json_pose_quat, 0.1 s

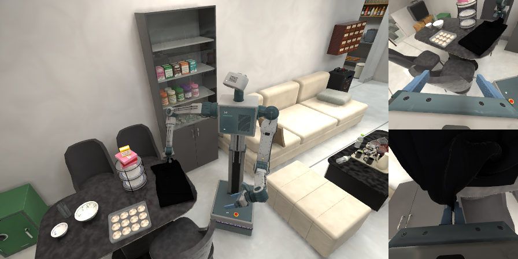R 90 -681 838, -42 -36 -83, 61 -79 3, 5. L 665 27 1099, 1 -83 -56, -94 19 -29, 110. Camera 1448 114 2162, -79 -28 -55, -28 96 -8
{"right": {"position": [0.090, -0.681, 0.838], "rotation": [0.107, 0.908, 0.304, -0.267], "gripper": 0.005}, "left": {"position": [0.665, 0.027, 1.099], "rotation": [0.266, 0.507, -0.724, 0.384], "gripper": 0.110}}

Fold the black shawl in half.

{"right": {"position": [0.074, -0.699, 0.816], "rotation": [0.093, 0.920, 0.303, -0.231], "gripper": 0.000}, "left": {"rotation": [0.265, 0.507, -0.724, 0.385]}}
